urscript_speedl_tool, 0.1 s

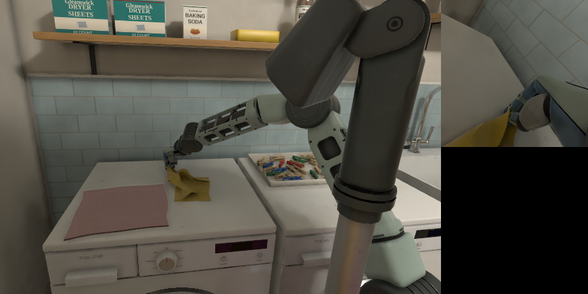R -193 422 1005, -16 97 18, -67 -24 71, 0, tips 11 33 104, 18 39 104, 3 41 106, -10 38 102, -23 40 92. Camera 1294, 1 31 95, 100 -3 0

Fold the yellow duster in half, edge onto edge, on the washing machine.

speedl(in_tool([-0.003, 0.020, 0.010, 0.00, 0.00, 0.00]), a=5)
rq_move(255)
set_thumb([-0.021, -0.281, 0.100])
set_index([0.010, 0.201, 0.040])
set_middle([-0.011, 0.131, 0.030])
set_ring([-0.001, 0.142, 0.001])
set_little([0.001, 0.103, 0.000])
